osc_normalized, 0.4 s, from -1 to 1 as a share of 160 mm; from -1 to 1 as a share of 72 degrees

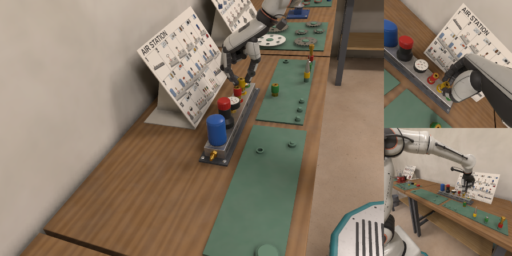R 664 -121 91, 0 1 -100, 98 21 0, 16, tips 20 47 176, 33 85 178, 8 85 178, -14 61 79, -31 59 72. Base. Camera 396 801 598, 38 -72 -58, -92 -37 -13

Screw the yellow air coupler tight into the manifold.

[-0.003, 0.004, -0.001, -0.005, 0.001, -0.328, 0.98, -0.001, -0.007, 0.006, 0.000, 0.000, 0.000, -0.004, 0.007, 0.004, 0.000, 0.000, 0.000, 0.000, 0.000, 0.000, 0.000, 0.000, 0.000]
